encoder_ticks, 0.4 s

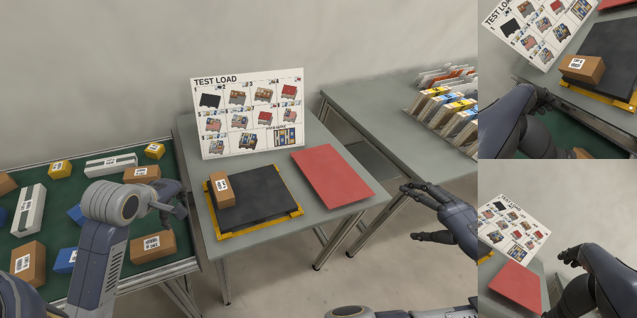R joints 4 21 68 104 66 -105 -71, 431 -358 171, 64 30 -71, 64 30 71, 96, tips 15 -12 123, 21 106 124, 4 106 125, -13 107 122, -28 104 102. L joints 77 14 -73 129 17 -94 2, 400 216 113, 0 0 -100, -99 11 0, 74, tips 15 -2 124, 21 -91 125, 4 -91 125, -13 -92 122, -28 -93 108. Torso joints 580. Base. Camera 112 10 642, 68 9 -73, 12 -99 0
2089,2283,2825,3226,2804,853,1238,96,15,-12,123,21,106,124,4,106,125,-13,107,122,-28,104,102,2922,2210,1213,3511,2242,977,2069,74,15,-2,124,21,-91,125,4,-91,125,-13,-92,122,-28,-93,108,580,0,0,2048

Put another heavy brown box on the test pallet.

2089,2283,2825,3226,2804,854,1238,96,15,-12,123,21,106,124,4,106,125,-13,107,122,-28,104,102,3002,1959,1240,3588,1996,959,1977,74,15,-1,124,21,-91,125,4,-91,125,-13,-92,122,-28,-93,108,580,0,0,2048
